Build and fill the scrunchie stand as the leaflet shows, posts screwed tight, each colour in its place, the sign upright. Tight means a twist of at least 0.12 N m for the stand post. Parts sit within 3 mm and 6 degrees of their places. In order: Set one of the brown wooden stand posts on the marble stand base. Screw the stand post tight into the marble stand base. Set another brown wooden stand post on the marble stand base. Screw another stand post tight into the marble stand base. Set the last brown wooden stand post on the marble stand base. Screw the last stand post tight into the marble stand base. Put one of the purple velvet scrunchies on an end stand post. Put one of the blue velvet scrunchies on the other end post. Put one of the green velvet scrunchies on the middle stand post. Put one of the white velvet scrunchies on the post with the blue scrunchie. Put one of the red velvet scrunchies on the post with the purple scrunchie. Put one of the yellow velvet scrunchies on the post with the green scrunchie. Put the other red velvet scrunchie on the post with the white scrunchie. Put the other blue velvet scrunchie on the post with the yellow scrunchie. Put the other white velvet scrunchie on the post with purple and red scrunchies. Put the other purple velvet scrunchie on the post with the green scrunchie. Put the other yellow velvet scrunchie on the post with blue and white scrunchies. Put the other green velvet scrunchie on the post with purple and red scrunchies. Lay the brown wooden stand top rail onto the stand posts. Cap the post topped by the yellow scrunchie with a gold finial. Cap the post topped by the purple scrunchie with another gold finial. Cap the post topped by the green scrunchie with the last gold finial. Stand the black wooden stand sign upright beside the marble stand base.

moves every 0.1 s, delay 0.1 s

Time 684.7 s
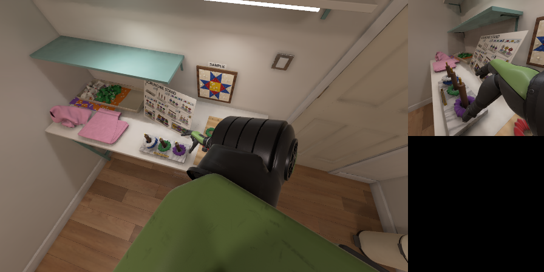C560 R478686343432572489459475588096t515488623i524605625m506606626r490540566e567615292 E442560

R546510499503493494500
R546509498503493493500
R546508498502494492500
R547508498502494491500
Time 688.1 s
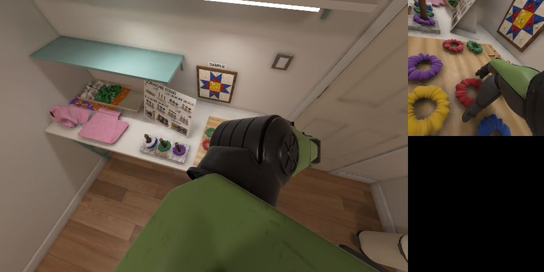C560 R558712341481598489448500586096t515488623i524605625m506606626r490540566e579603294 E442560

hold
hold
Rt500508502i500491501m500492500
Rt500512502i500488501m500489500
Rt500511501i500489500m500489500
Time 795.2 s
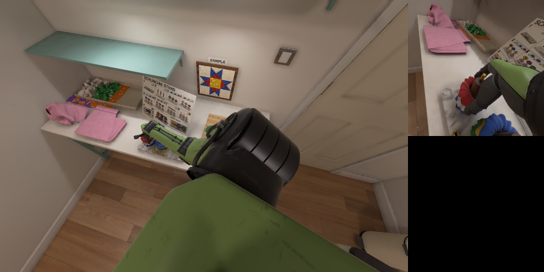C560 R407691357476596488453500588081t515500625i524596627m507596626r490544556e488622301 E442560

Rt500502500r500499500
Rt500499500i500501500m500501500
Rt500498500i500502499m500503500
Rt500497500m500504500
Rt500497500m500505500
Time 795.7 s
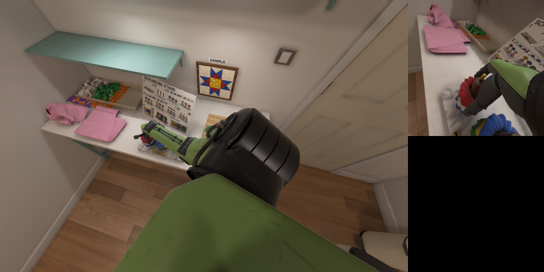C560 R406691357476596488453500588085t515497625i524595627m507599626r490543556e488622301 E442560

Rt501493498i500507498m500507500r500499505
Rt501492498i500512497r500499506
Rt501494498m500504499r500500507
Rt500497499i500507498r500499505
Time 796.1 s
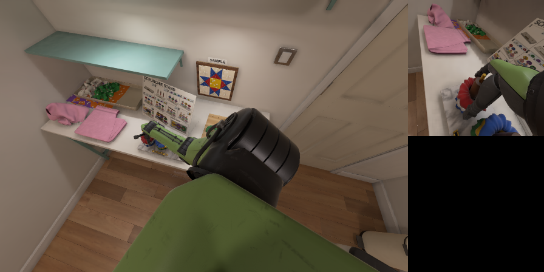C560 R406690357476596488453500588096t515489623i524604625m507605626r490542561e488622301 E442560

Rr500499504
hold
Rr500499502
hold
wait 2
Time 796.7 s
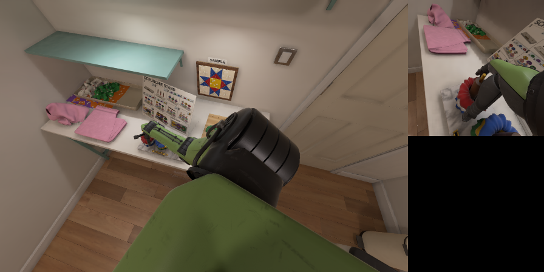C560 R406690357476596488453500588096t515488623i524606624m507606625r490540566e488622301 E442560

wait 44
R500498500
R500496500
R500496500
hold
hold
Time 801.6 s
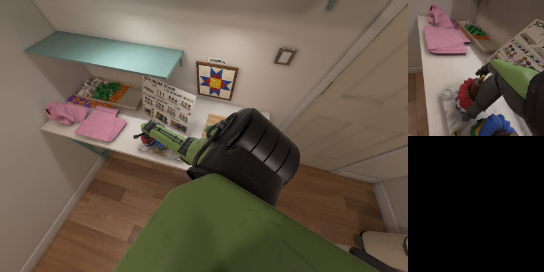C560 R406689357476596488453500588096t515488623i524606624m507606625r490540566e488622301 E442560

hold
Rt500502501i500499500m500499500
R500500500t500510501i500491501m500491500
Ri500488501m500488500
Rt500507501m500489500
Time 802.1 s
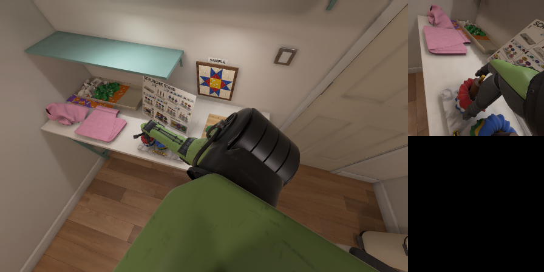C560 R407689357476596488453500588087t515496624i524597626m507599625r490540566e488622301 E442560

Rt500505500i500498499
Rt500504500i500501500m500499500
Rt500509500i500499500m500498500r500501498
Rt500510501i500497501m500496500r500500497
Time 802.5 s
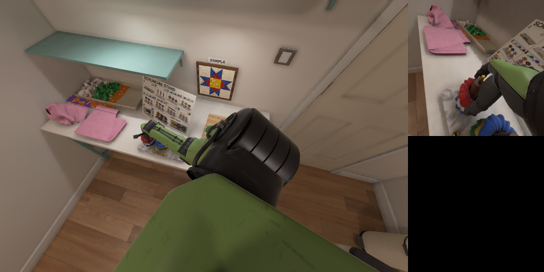C560 R406689357476596488453500588080t515500624i524594626m507595625r490540566e488622301 E442560

Rt500508501m499495500
Rt500508501i500495501m499493500r500500497
Rt500507500i500496500r500500497
Rm500493500
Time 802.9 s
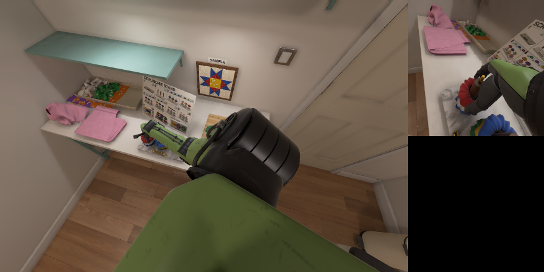C560 R406689357476596488453500588077t515501625i524593626m506594625r490540562e488622301 E442560

Ri500498500r500500497
Rm500495500r500501498
Rt500504500i500499500m500498500r500500499
Rt500500501i500499500m500501500r500500502
Rt500498500i500502500m500502500
Rt500497500i500503500m500503500
Rt500496500i500505500m500504500
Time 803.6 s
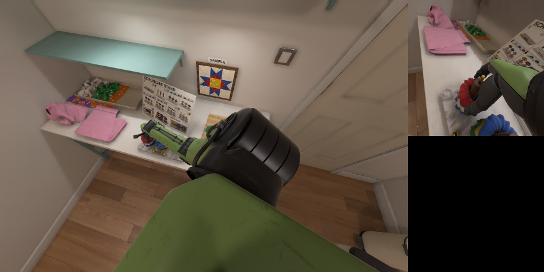C560 R406689357476596488453500588082t516498624i524594626m506596625r490540561e488622301 E442560

Rt500491500i500509500m500508500r500500501
Rt500490499i500509499m500509500r500500503
Ri500507499m500507500r500500504
hold
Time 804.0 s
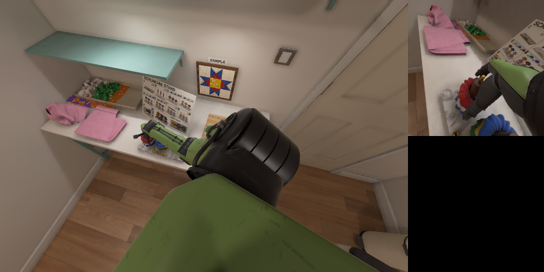C560 R407689357476596488453500588096t515488623i524605625m506605625r490540564e488622301 E442560

Rr500500502
hold
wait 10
R500495500
R500490499
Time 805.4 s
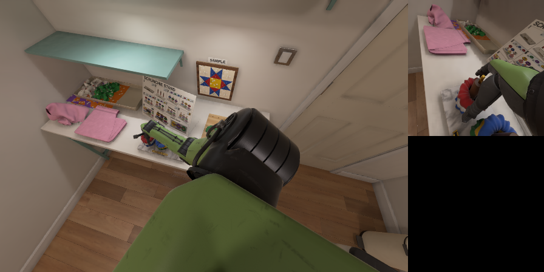C560 R406689357476596488453500588096t516487623i524605625m506606625r490540566e488622301 E442560

R500483500500501500500
R500478500
R500474500500501500500
R500474500
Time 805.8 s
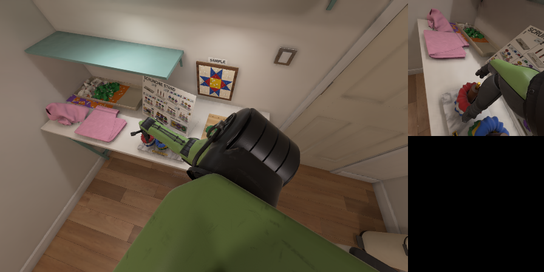C560 R407680357476596488454500589096t516487623i524605625m506606625r490540566e491624301 E442560

R500477500501501501500
R501482499501501503500
R506488497501502504500
R511492496502502504500
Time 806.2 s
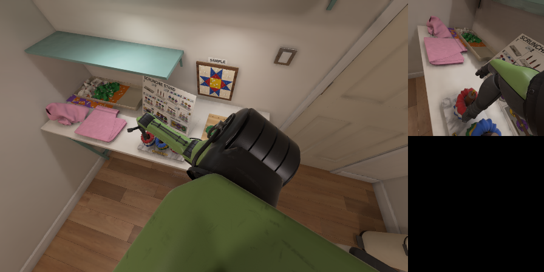C560 R408672357472596490456497590096t516487623i524605625m506606625r490540566e494625299 E442560

R518495493502502503500
R524496491
R531498489501502501500
R537499488502502500500
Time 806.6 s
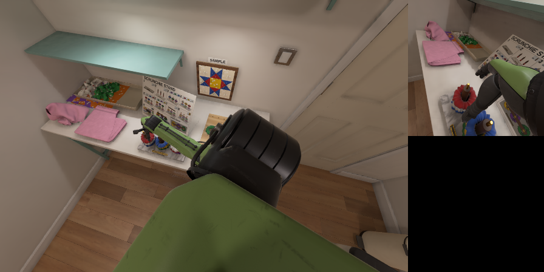C560 R417670354469595493459493591096t516487623i524605625m506606625r490540566e506629296 E442560

R542500487502501499500
R544500486502500498500
R545501486503499497500
R546503486504498497500
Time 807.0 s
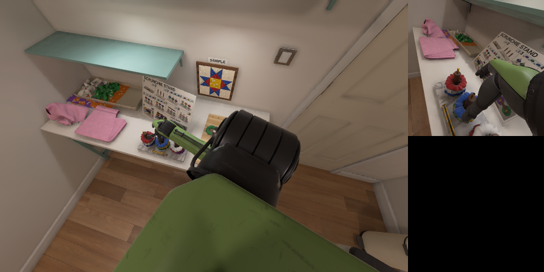C560 R436670349471596497459491591096t516487623i524605625m506606625r490540566e526631292 E442560

R546504488505496497500
R546505490505495497500
R546508491506493497500
R547511492506491497500
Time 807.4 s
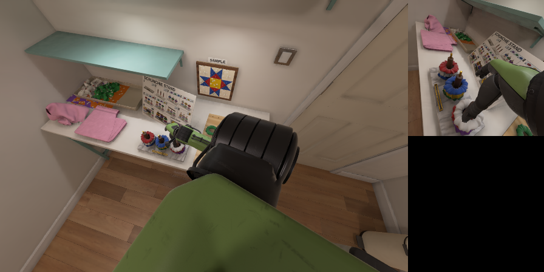C560 R456672344475597503452486586096t516487623i524605625m506606625r490540566e548626291 E442560

R547512492505490497500
R546512491504489497500
R545514489503488497500
R544515488501488497500
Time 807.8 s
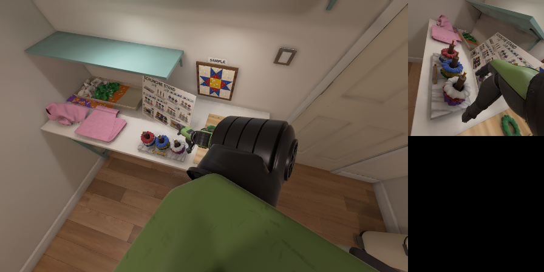C560 R476677341479598505438482576096t516487623i524605625m506606625r490540566e568613294 E442560

R544516487499490497500
R544516485497491497500
R544515483496492497500
R543513482495493497500
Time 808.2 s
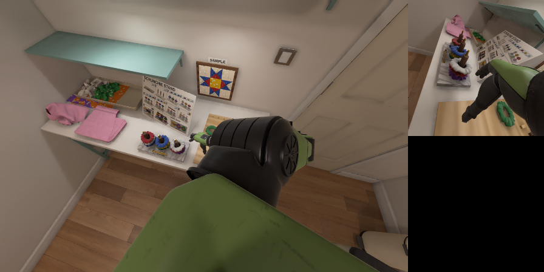C560 R495684334483598500427487567096t516487623i524605625m506606625r490540566e580601297 E442560

R542513482494495498500
R542513483493497499500
R539512484493498499500
R536511486494499499500
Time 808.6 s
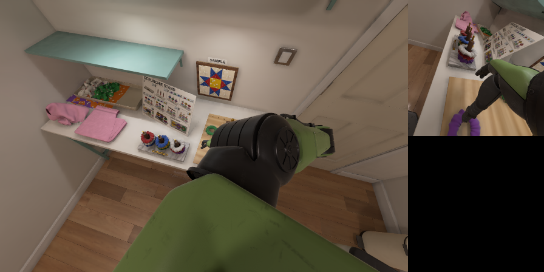C560 R512690327485598490423495564096t516487623i524605625m506606625r490540566e586592298 E442560

R530508489495500499500
R525506491495501500500
R518504494496501500500
R513503496
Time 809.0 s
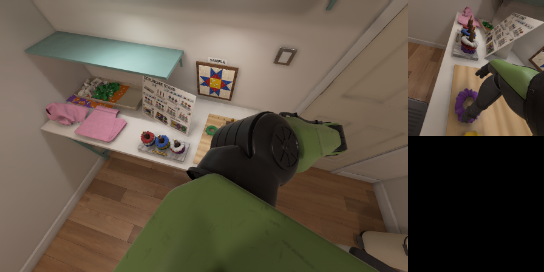C560 R523693323485597483424499565096t516487623i524605625m506606625r490540566e589588297 E442560

R506501498499500500500
hold
hold
hold
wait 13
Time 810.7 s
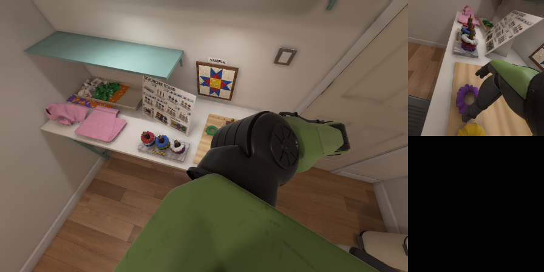C560 R525693322485597482424500565096t516487623i524605625m506606625r490540566e589588297 E442560

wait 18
R500502499500501500500
R501504499500503500500
R501508500500504500500
R501511501500506500500
R501513501500507500500
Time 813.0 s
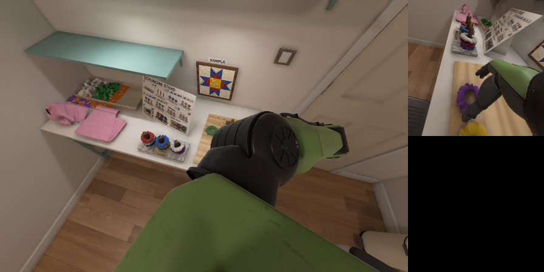C560 R525695322484597483427500568096t516487623i524605625m506606625r490540566e588591293 E442560

R501515500500507500500
R500515500500506500500
R500515500500506500500
R500512500500505500500
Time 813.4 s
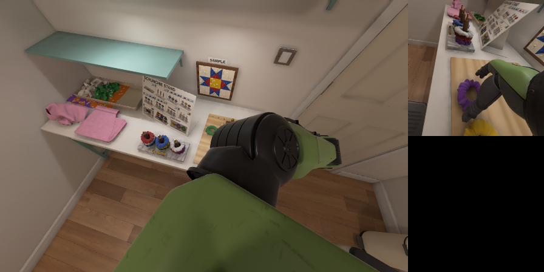C560 R526701322482597485434500575096t516487623i524605625m506606625r490540566e586597288 E442560

R500509499500503500500
R500505499
R500502500
hold
